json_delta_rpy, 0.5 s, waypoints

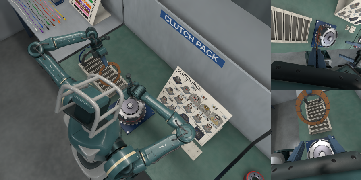R 293 154 1113, -4 65 -75, 100 6 0, 72. L 292 348 1138, 3 -47 -88, 6 -88 47, 3. Base. Camera -36 -442 2328, 27 40 -88, 82 -58 -1

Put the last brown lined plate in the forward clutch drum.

{"right": {"position": {"x": -0.7, "y": 3.7, "z": 10.2}, "rotation": {"roll": 3.9, "pitch": 0.4, "yaw": 0.3}}, "left": {"position": {"x": -0.9, "y": -110.8, "z": 12.6}, "rotation": {"roll": -16.6, "pitch": -0.7, "yaw": 0.0}, "grip": 0.00}, "base": {"forward": 0.0, "left": 0.1, "turn_left": 0.0}}
